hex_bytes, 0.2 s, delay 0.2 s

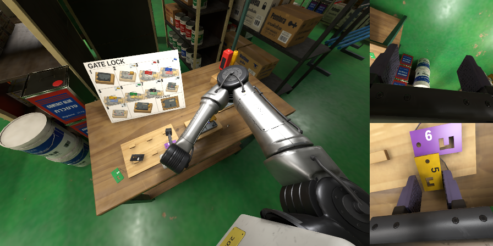R -57 552 166, -15 94 31, 91 1 41, 37. L -328 135 -487, 0 100 0, -77 0 -64, 94. Base. Head -39 58. Camera 580, 0 85 53, 100 0 0

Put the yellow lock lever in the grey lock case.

800800800800800800CF8800800800800800800000800800800800800
